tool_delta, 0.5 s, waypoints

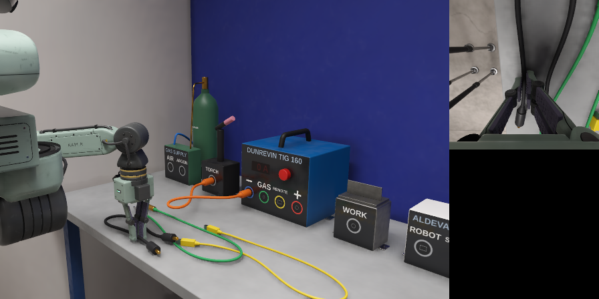R -223 430 935, 0 100 -1, 71 1 70, 7. Base. Camera 450, 0 22 98, 100 0 0

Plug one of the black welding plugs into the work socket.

R500500500500500500521 B500500500
